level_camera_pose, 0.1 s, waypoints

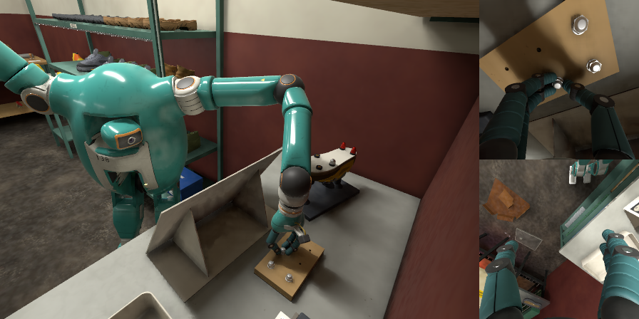R -673 132 438, 0 100 0, 100 0 7, 126, tips 0 -75 146, 12 74 147, -12 74 147. L 143 562 458, 0 100 0, -95 0 -32, 8, tips 0 13 145, 12 -12 146, -12 -12 146. Base. Camera 600, 2 51 86, 100 -4 0
R332533360500600500600500507126t500500500i500500500m500500500 L536640365500600500405500468008t500500500i500500500m500500500 B500500500

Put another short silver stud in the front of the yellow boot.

L536637365500600500406500467000t500493497i500504498m500504498
